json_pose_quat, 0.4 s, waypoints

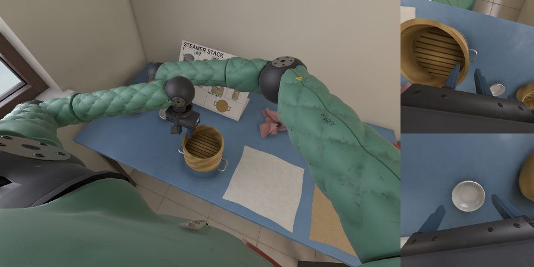R 632 465 69, 0 0 -100, 1 100 0, 108. L 457 257 189, 0 0 -100, 1 100 0, 34. Base. Head 25 55. Camera 128 40 753, 51 24 -82, 42 -91 0
{"right": {"position": [0.632, 0.465, 0.069], "rotation": [0.001, -0.004, -1.000, 0.001], "gripper": 0.108}, "left": {"position": [0.457, 0.257, 0.189], "rotation": [0.000, -0.005, -1.000, 0.001], "gripper": 0.034}, "base": [0.000, 0.000, 0.000], "head": [0.435, 0.959]}

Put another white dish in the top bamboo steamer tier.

{"right": {"position": [0.635, 0.467, 0.049], "rotation": [0.000, -0.004, -1.000, 0.001]}, "left": {"position": [0.457, 0.314, 0.210]}, "head": [0.434, 0.959]}
